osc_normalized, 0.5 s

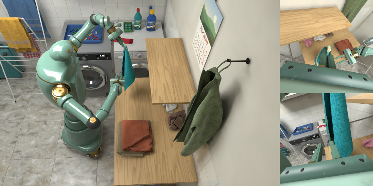R 445 -2 1188, 10 94 -34, 99 -11 0, 26. L 488 110 1409, 61 -42 -67, -57 -82 0, 3. Base. Camera 500 -1130 2450, 6 60 -80, 100 -6 3

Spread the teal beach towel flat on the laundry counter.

[0.000, 0.000, 0.000, 0.000, 0.000, 0.000, 0.53, 0.000, 0.000, 0.000, 0.000, 0.000, 0.000, 1.00, 0.000, 0.000, 0.000]
